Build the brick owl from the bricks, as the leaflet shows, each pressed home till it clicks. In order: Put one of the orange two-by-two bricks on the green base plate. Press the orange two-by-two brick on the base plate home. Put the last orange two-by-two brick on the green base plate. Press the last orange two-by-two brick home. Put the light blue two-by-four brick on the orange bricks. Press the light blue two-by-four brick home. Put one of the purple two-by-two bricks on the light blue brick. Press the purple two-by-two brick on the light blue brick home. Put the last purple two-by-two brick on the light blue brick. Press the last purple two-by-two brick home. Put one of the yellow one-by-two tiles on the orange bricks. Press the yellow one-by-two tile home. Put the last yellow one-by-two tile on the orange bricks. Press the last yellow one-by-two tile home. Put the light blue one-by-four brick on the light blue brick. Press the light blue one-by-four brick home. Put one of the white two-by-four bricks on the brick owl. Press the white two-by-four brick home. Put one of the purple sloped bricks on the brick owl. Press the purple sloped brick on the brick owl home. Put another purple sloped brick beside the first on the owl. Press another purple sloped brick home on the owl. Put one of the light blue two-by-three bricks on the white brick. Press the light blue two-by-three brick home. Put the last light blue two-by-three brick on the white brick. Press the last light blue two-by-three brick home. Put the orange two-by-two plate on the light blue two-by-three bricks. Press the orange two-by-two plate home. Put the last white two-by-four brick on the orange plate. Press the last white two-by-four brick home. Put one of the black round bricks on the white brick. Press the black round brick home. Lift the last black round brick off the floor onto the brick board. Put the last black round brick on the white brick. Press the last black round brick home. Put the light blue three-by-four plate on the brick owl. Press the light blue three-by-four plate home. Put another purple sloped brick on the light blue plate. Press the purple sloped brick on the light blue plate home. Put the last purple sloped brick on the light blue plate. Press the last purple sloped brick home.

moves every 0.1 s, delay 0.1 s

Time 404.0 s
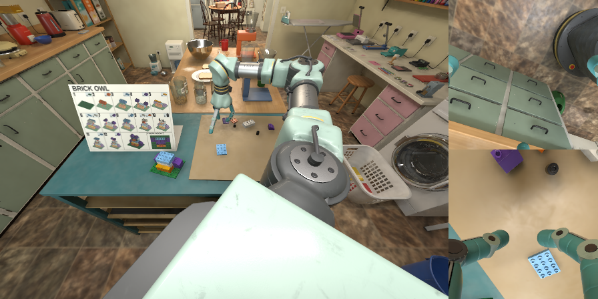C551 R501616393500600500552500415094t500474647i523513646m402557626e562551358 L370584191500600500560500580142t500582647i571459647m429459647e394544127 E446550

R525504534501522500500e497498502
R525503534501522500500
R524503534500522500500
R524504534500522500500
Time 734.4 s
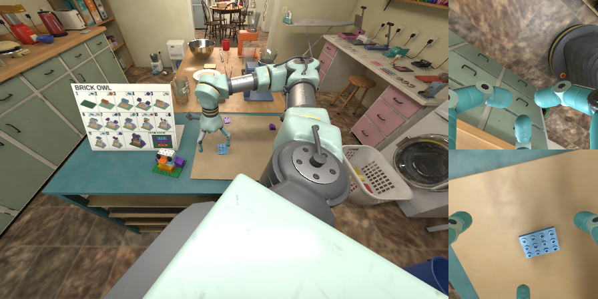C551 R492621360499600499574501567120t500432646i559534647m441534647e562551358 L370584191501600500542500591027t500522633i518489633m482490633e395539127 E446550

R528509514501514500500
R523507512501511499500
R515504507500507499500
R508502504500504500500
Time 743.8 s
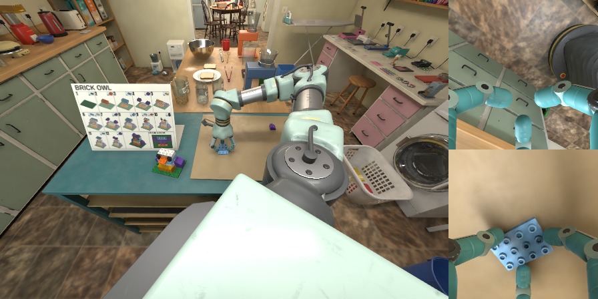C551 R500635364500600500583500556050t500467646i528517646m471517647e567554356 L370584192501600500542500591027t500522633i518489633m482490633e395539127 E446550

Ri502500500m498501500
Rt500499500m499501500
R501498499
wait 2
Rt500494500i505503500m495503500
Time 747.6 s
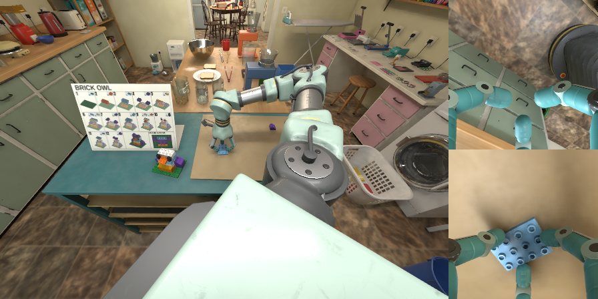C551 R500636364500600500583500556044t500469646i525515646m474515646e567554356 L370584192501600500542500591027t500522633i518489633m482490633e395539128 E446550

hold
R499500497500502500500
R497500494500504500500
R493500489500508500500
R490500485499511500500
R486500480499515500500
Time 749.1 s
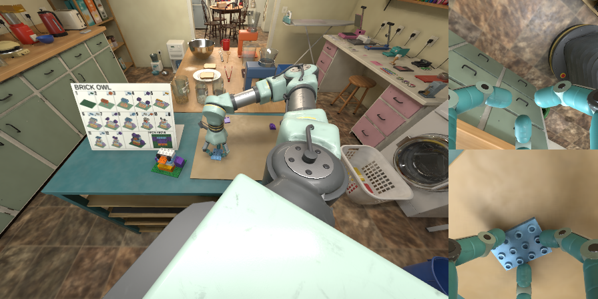C551 R494635356500600500594500535043t500469646i524515646m475516646e561555358 L370583191500600500542500591027t500522633i518489633m482490633e395539128 E446550

R489499485499511500500
R485499480500515500500
R482500476500519500500
R481499473500521500500
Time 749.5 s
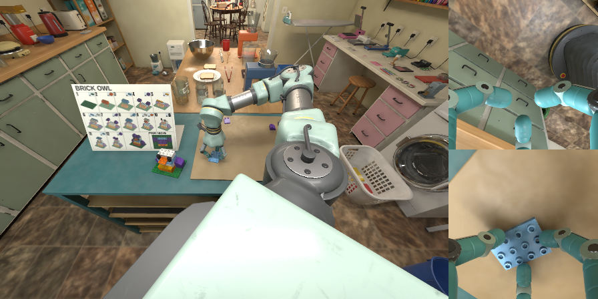C550 R488637357500600500596500526043t500469646i524514646m475515646e554558366 L371586193501600500539500592027t500522633i518489633m482490633e398540130 E446550

R479499471500522500500
R479499471500523500500e469505507
R479499471500523500500
R480499472500522500500
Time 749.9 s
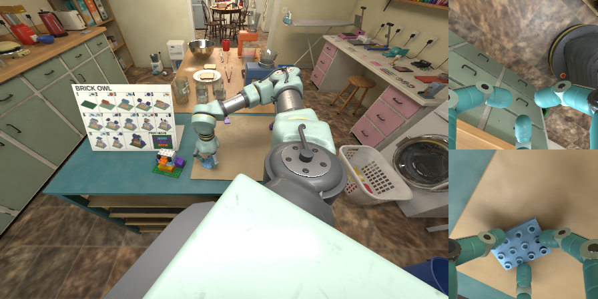C550 R481637348500600500600500503043t500469646i524514646m475515646e545560368 L371586193501600500539500592027t500522633i518489633m482490633e398541130 E446550

R482500474500520500500
R484500477500518500500
R487500481500514501500
R490500485500511501500
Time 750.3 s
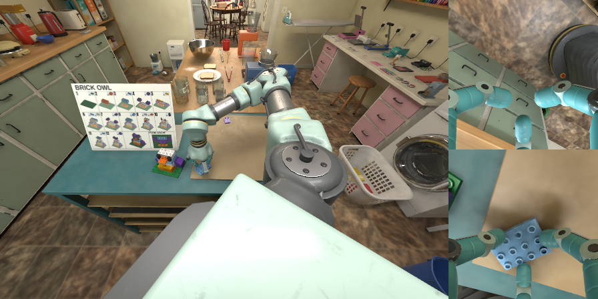C551 R478635335500600500598500478043t500469646i524514646m475515646e540560363 L370584191501600500542500591027t500522633i518489633m482490633e395539127 E446550

R494500491500507500500
hold
hold
hold
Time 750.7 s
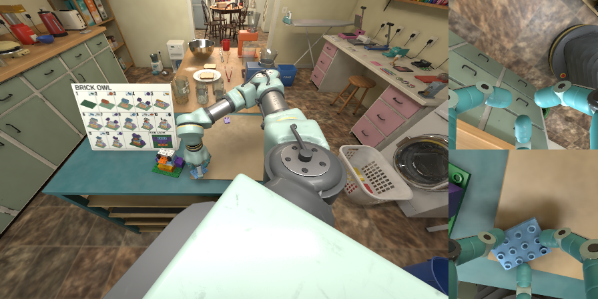C551 R475635333500600500596500471043t500469646i524514646m475515645e537561363 L370584191501600500542500591027t500522633i518489633m482490633e395539127 E446550

hold
R499500497
R496500495
R492500491500498500500
R489500489
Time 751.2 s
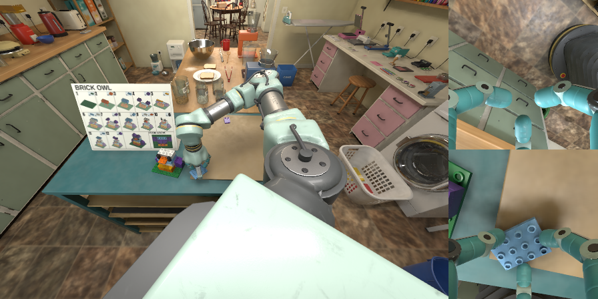C551 R475635332500600500596500471043t500469646i524514646m475515645e535561363 L370584191500600500542500591027t500522633i518489633m482490633e395539127 E446550

R488500487500497500500
R488500487
R490500489
R493500492499498501500
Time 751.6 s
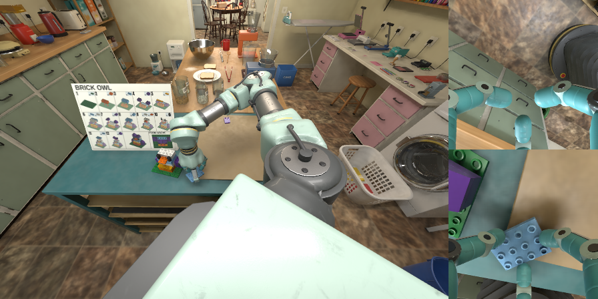C551 R471635328500600500596500473043t500469646i524514646m475515645e529562363 L370584191501600500542500591027t500522633i518489633m482490633e395539127 E446550

R496500495
hold
hold
R500500500500500500500
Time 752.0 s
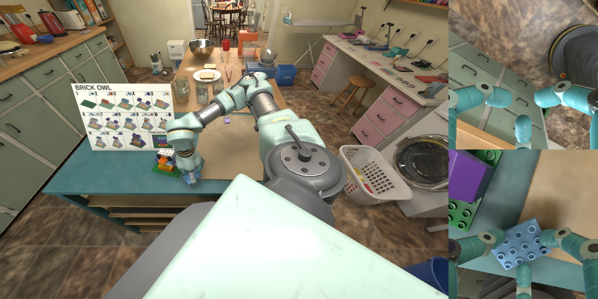C551 R469635326500600500597500474043t500469646i524514646m475515646e528562363 L370584191501600500542500591027t500522633i518489633m482490633e395539127 E446550

hold
hold
Rm505496499
Rt500501500i500499500m501498500
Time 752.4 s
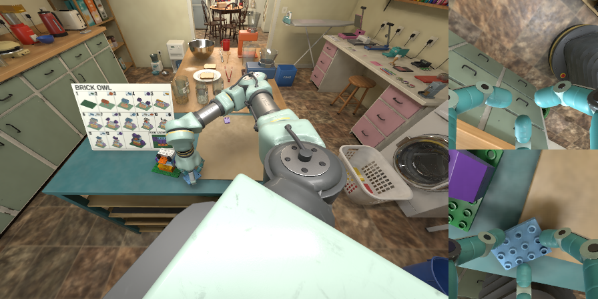C551 R469635326500600500596500474043t500469646i524514646m475516646e527562363 L370584191501600500542500591027t500522633i518489633m482490633e395539127 E446550

Rt500494501i506503501m495502501
R501500500t500490501i511506501m490505501
Rt500490501i511506501m489505501
Rt500495500m493503500
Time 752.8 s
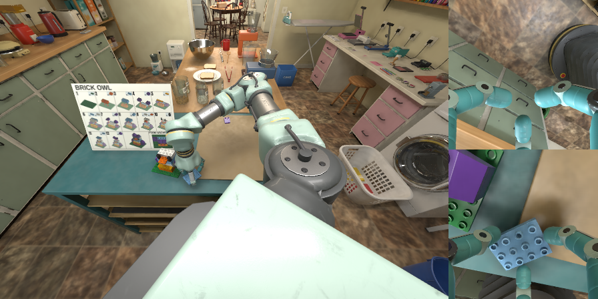C551 R469636326500600500596500474061t500460647i533519647m467519647e527563363 L370584191501600500542500591027t500522633i518489633m482490633e395539127 E446550

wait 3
R501498500
hold
R501496500
R501495500
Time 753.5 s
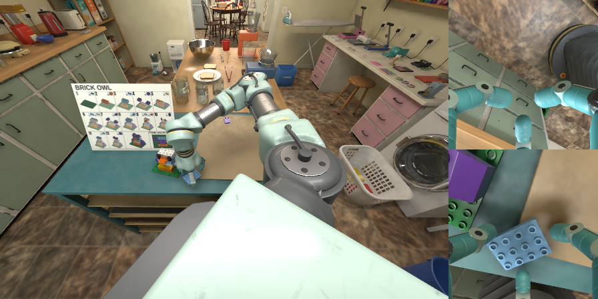C551 R469635326500600500597500474066t500459647i536521647m464520647e528562363 L370584191501600500542500591027t500522633i518489633m482490633e395539127 E446550

R501493500
R502492500
R502491499500501500500
R502492499500503500500
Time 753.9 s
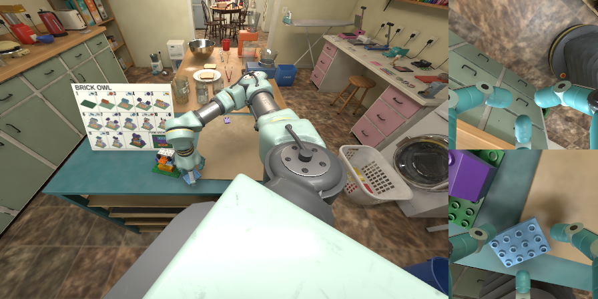C551 R469634326500600500597500474066t500459647i536521647m464520647e528561363 L370584191501600500542500591027t500522633i518489633m482490633e395539127 E446550

R502492498500508500500
R502493498500514500500
R502495497500518500500
R502496497500521500500
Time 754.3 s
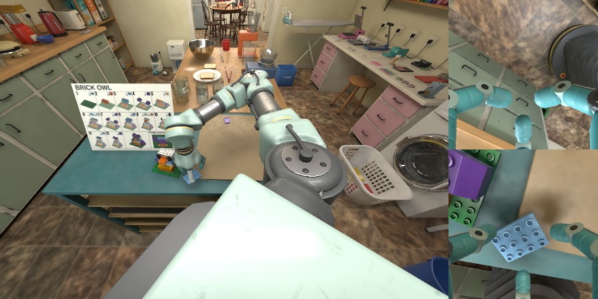C551 R469631326500600500594500465066t500459647i536521647m464520647e528561363 L370584191501600500542500591027t500522633i518489633m482490633e395539127 E446550

R502497497500522500500
R503498496500522500500
R503498496500522500500
R503498496500522500500
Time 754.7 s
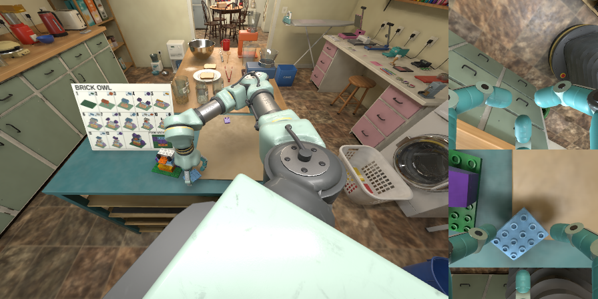C551 R470631325500600500583500444066t500459647i536521647m464520647e528563363 L370584191501600500542500591027t500522633i518489633m482490633e395539127 E446550

R502498497500521500500
R501498497500521500500
R498499498500522500500
R496500498500522500500e493503499
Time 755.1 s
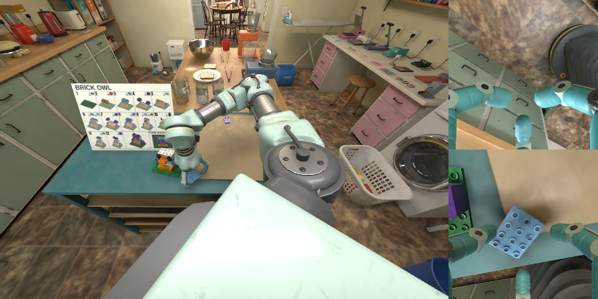C551 R470631324500600500568500426066t500459647i536521647m464520647e528565363 L370584191501600500542500591027t500522633i518489633m482490633e395539127 E446550

R494501498500522500500
R494501498500522500500
R493501498500522500500
R493501499500522500500
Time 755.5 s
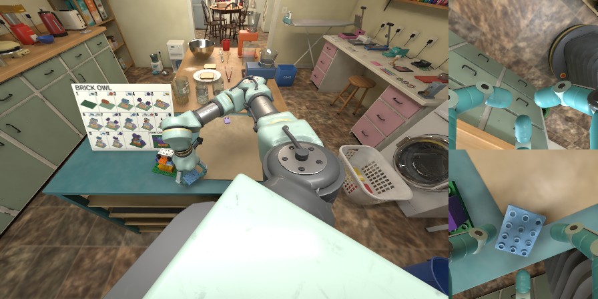C551 R468631323500600500548500412066t500459647i536521647m464520647e526566362 L370584191501600500542500591027t500522633i518489633m482490633e395539127 E446550

R493501499500521500500
R493501499500520500500
R496501499500515500500
hold
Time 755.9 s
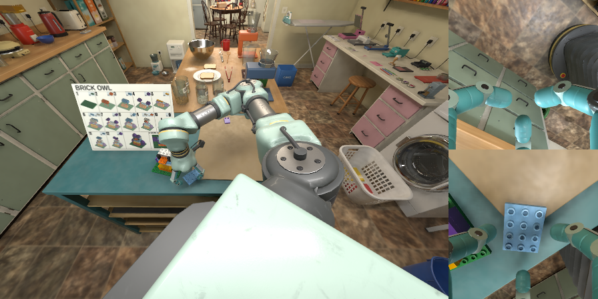C551 R465632323500600500527500404066t500459647i536521647m464520647e524568362 L370584191501600500542500591027t500522633i518489633m482490633e395539127 E446550

hold
hold
hold
hold
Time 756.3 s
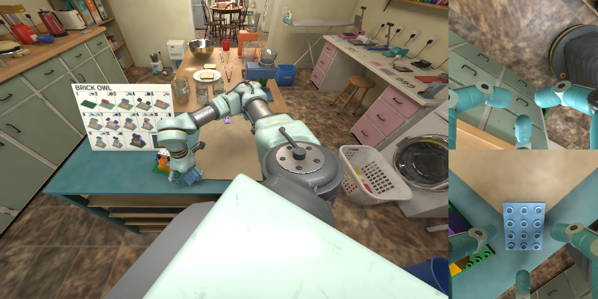C551 R465632323500600500522500402066t500459647i536521647m464520647e524569362 L370584191501600500542500591027t500522633i518489633m482490633e395539127 E446550

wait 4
R502502500
R502506500
R502509500500501500500
R502510500
R501510500
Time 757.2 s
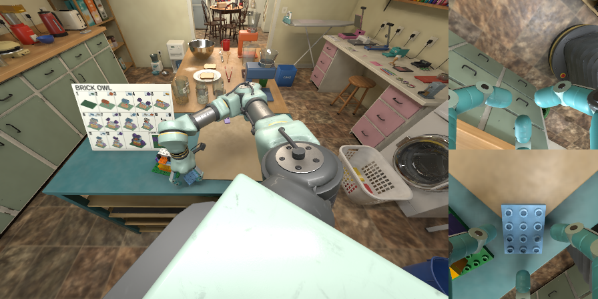C551 R465635323500600500521500402066t500459647i536521647m464520647e524570361 L370584191501600500542500591027t500522633i518489633m482490633e395539127 E446550

R501509500
R501507500
R501505500
hold
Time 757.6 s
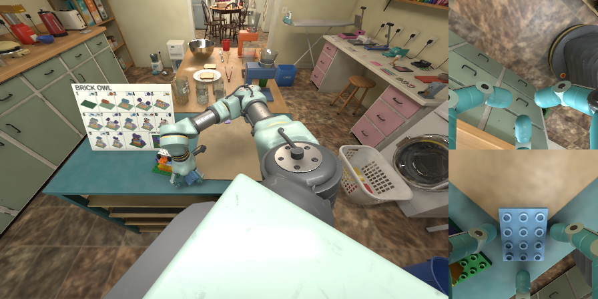C551 R465637323500600500521500402066t500459647i536521647m464520647e524572361 L370584191501600500542500591027t500522633i518489633m482490633e395539127 E446550

hold
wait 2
Rt500504500i497498500m502499501
hold
Rt500504500i497498500
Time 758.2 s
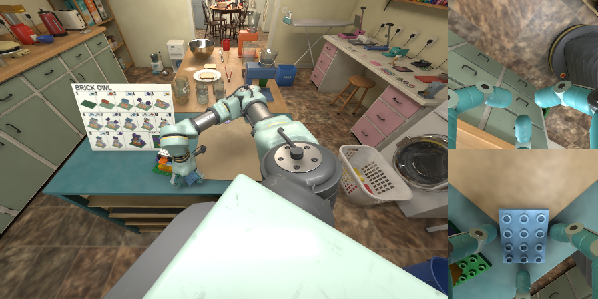C551 R465638323500600500521500402063t500461647i534520647m465520647e524572361 L370584191501600500542500591027t500522633i518489633m482490633e395539127 E446550

Rt500504500i497498500m502499501
Ri497498500m502499501
Ri497498500m503499500
Rt500502500i496498500m504498500
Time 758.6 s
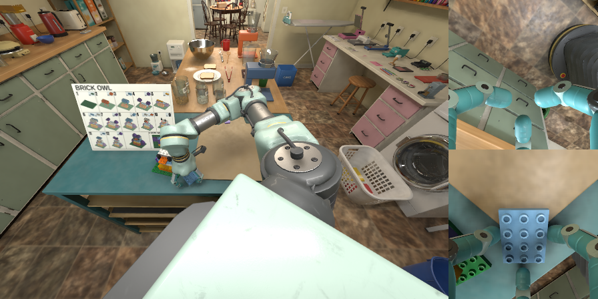C551 R465638323500600500521500402057t500465647i531518647m467519648e524572361 L370584191501600500542500591027t500522633i518489633m482490633e395539127 E446550

Rt500503500i496498499
Rt500504500i496497499m503498500
Rt500505499m503498500
Ri498496499m503498499
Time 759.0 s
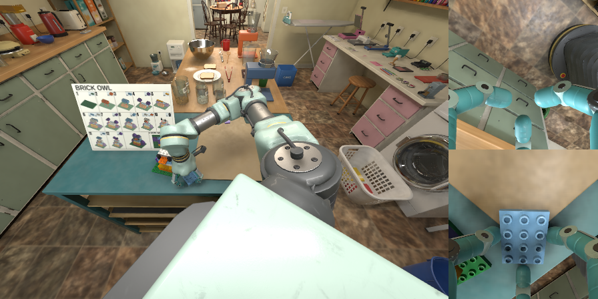C551 R465638323500600500521500402052t500466647i530518647m471517648e524572361 L370584191501600500542500591027t500522633i518489633m482490633e395539127 E446550

Rt500504498i498495499m503498499
hold
hold
hold
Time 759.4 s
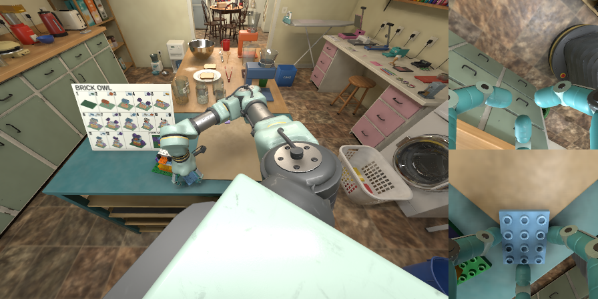C551 R465638323500600500521500402050t500467646i530518647m474515647e524572361 L370584191501600500542500591027t500522633i518489633m482490633e395539127 E446550

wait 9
Rt500499501i498499500m503499500
Ri497498499
Ri497497499m503499500
Rt500502500i497496499m503498500
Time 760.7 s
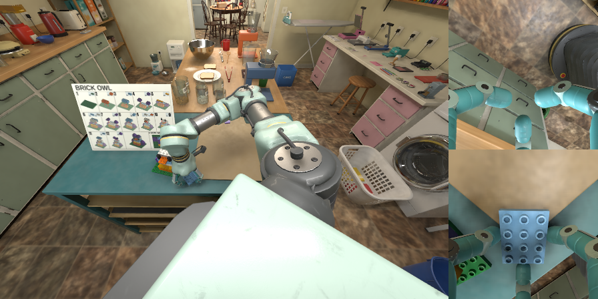C551 R465638323500600500521500402049t500465647i530518647m476514647e524572361 L370584191501600500542500591027t500522633i518489633m482490633e395539127 E446550

Rt500503499i498496499
Rt500505498i498496499
hold
hold
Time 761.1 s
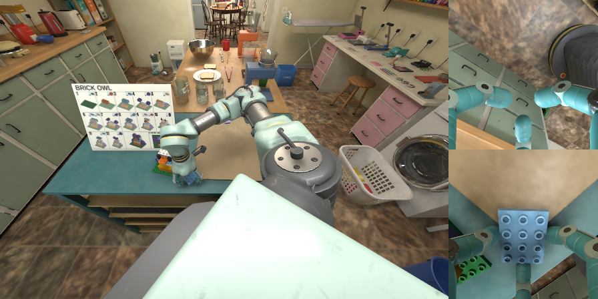C551 R465638323500600500521500402047t500465647i530517647m478513647e524572361 L370584191501600500542500591027t500522633i518489633m482490633e395539127 E446550

hold
R501497499
R501496499
R501493499
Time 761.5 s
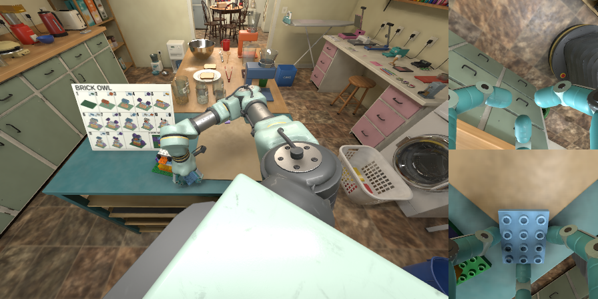C551 R465638323500600500521500402047t500466646i530518647m479513647e524572361 L370584191501600500542500591027t500522633i518489633m482490633e395539127 E446550

R501492500
R501491500
R501492500
R501494500
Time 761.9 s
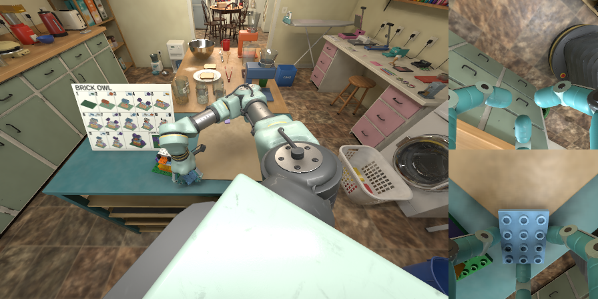C551 R465635323500600500521500402047t500466646i530518647m479513647e524571361 L370584191501600500542500591027t500522633i518489633m482490633e395539127 E446550

R502496500
hold
hold
hold
R501492500500505500500
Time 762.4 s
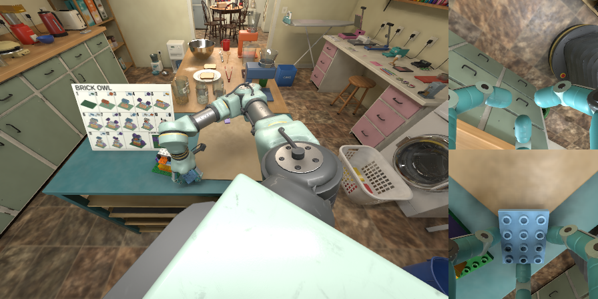C551 R465635323500600500521500402047t500466646i530518647m479513647e524570361 L370584191501600500542500591027t500522633i518489633m482490633e395539127 E446550

R500485501500511500500
R500477501500517501500
R499474502500520501500
R499472502500522500500
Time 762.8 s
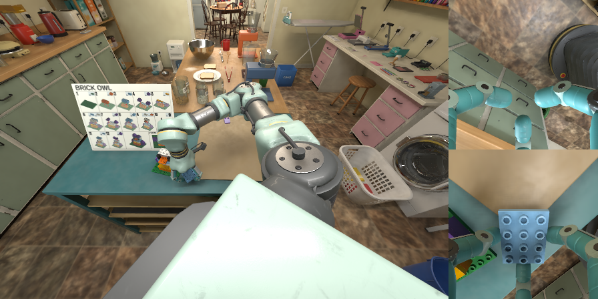C551 R465630323500600500509500400047t500466646i530518647m479513647e524569362 L370584191501600500542500591027t500522633i518489633m482490633e395539127 E446550

R499472502500522500500
R496473504500522500500
R493474506500522500500
R488476509500522500500
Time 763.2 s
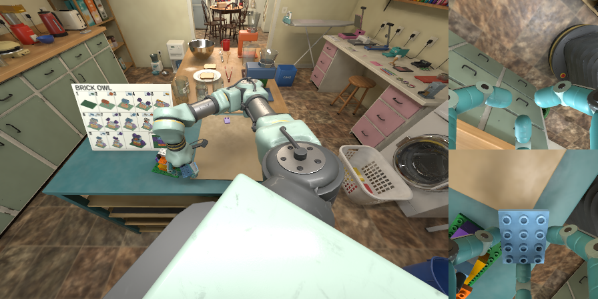C551 R464622324500600500486500401047t500466646i530518647m479513647e523566362 L370584191501600500542500591027t500522633i518489633m482490633e395539127 E446550

R485478510500522500500
R483478512500522500500
R481480514500522500500
R475484519500522500500
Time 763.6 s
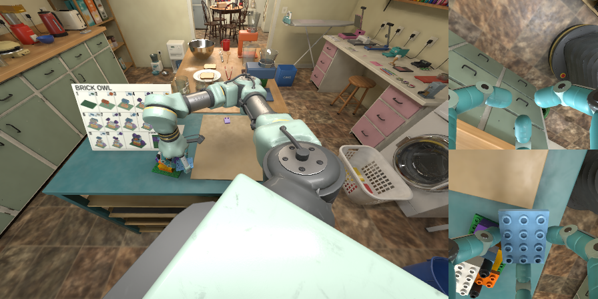C551 R459615328500600500462500407047t500466646i530518647m479513647e520563362 L370584191501600500542500591027t500522633i518489633m482490633e395539127 E446550

R467488524500521501500
R461493528500520502500
R459497530500519502500
R462500528500518502500
